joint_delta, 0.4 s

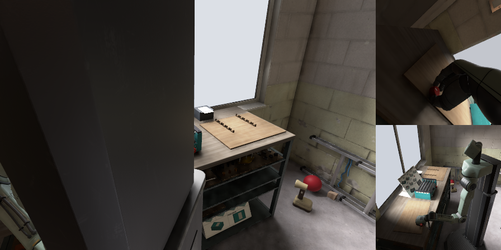R joints 8 1 122 -37 -92 13, 498 -190 31, -17 -35 -92, 77 -63 9, 24, tips 20 33 149, 31 77 151, 9 74 151, -14 49 80. Torso joints 535. Base. Camera -248 176 633, 30 -85 -44, -94 -33 -1

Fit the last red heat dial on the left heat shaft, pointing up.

R501499499503502498482t501517495i499490497m499492497r500500496 B500500500
